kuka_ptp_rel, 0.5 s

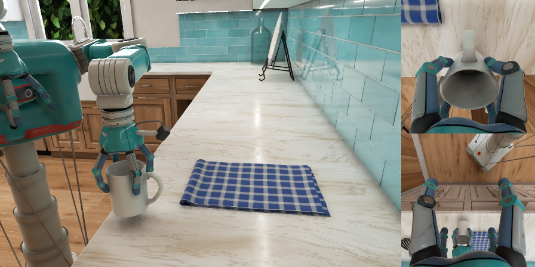R joints 106 28 -69 84 107 -97 -10, 419 0 233, 0 0 -100, 0 100 0, 126, tips 0 -73 123, 72 0 123, 0 72 123, -72 0 123. L joints 91 29 -78 47 -84 87 36, 611 156 96, 2 -1 -100, 100 -1 2, 72, tips 0 45 123, 42 0 123, 0 -40 123, -42 0 123. Torso joints 477. Camera 1141 -23 401, -77 53 -36, 58 81 -3

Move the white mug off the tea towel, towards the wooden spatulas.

R: PTP_REL {A1 -0.05, A2 0.12, A3 0.02, A4 0.11, A5 0.00, A6 0.02, A7 -0.01}
L: PTP_REL {A1 -1.40, A2 -4.69, A3 -0.92, A4 -5.56, A5 -1.00, A6 -2.26, A7 -1.40}
L: GRIP(56.9)
L: SET_index({index_x 1.0, index_y 0.0, index_z 0.0})
L: SET_ring({ring_x 0.0, ring_y 0.0, ring_z -1.0})
